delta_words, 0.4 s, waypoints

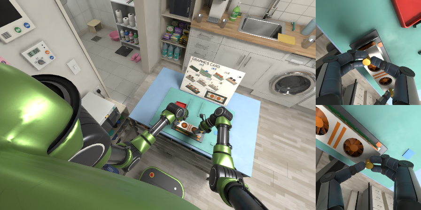R 299 877 318, 0 100 0, 96 0 29, 8, tips 0 -14 129, 12 11 131, -12 12 132. L 155 873 398, 0 100 0, 89 0 46, 7, tips 0 12 129, 12 -11 130, -12 -14 131. Base. Camera 956, 0 85 53, 100 0 0

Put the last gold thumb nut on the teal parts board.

R right 1 down 1 away 2 cw 54 open 9t500496500i500504500m500504500 L right 0 close 7t500495497i500502499m500509495 B500500500
